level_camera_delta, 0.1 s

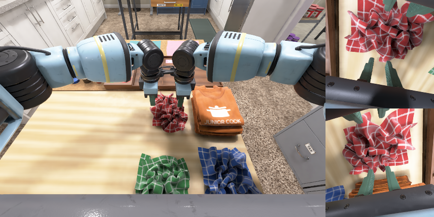R 72 426 363, 0 100 0, 0 0 100, 28. L -42 428 372, 0 100 0, 0 0 -100, 28. Base. Head 0 53. Camera 1271, 0 80 60, 100 0 0

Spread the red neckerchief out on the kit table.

R500500500 L500500500 B500500500
